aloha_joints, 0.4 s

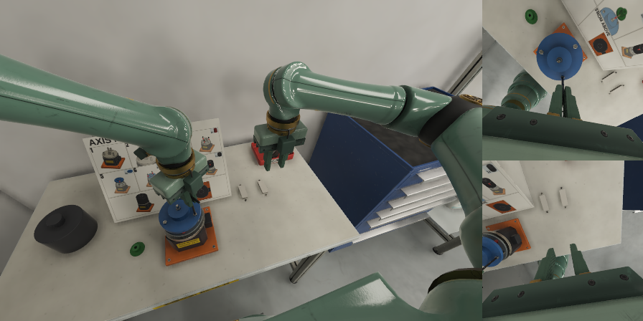R joints 84 49 -78 115 127 -120 108, 416 -214 263, 0 0 -100, -3 -100 0, 30. L joints 122 5 -127 104 131 -63 136, 395 16 233, 1 1 -100, 60 -80 0, 4. Torso joints 410. Base. Camera 120 -25 628, 66 -21 -72, -31 -95 0
[2.129, 0.093, -2.210, 1.815, 2.285, -1.105, 2.366, 0.04, 1.467, 0.859, -1.353, 2.006, 2.223, -2.100, 1.879, 0.27, 0.410, 0.000, 0.000, 0.000]

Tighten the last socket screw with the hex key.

[2.072, 0.128, -2.156, 1.810, 2.248, -1.176, 2.115, 0.00, 1.467, 0.859, -1.353, 2.004, 2.223, -2.100, 1.878, 0.27, 0.410, 0.000, 0.000, 0.000]
